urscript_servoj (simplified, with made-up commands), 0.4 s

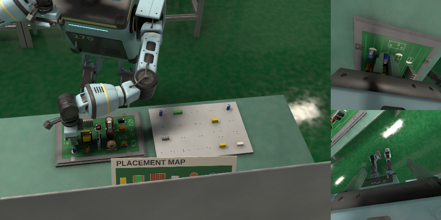R joints 128 27 -50 129 -51 115 -65, 270 -129 1149, 0 0 -100, 0 -100 0, 110. L joints 108 13 -80 71 -101 95 -13, 585 55 895, 0 0 -100, -94 -34 0, 14. Torso joints 400. Base. Camera 1500 529 2267, -64 -8 -76, -19 98 6
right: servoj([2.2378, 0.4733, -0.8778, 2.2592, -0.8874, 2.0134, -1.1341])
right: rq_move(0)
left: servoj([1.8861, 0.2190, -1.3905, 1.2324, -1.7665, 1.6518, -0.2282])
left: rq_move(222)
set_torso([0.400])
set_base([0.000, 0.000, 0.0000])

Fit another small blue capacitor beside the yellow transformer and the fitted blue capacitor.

right: servoj([2.2373, 0.4734, -0.8781, 2.2584, -0.8882, 2.0139, -1.1350])
left: servoj([1.8766, 0.2181, -1.3957, 1.2272, -1.7734, 1.6402, -0.2322])
left: rq_move(255)
set_base([0.000, 0.000, 0.0001])
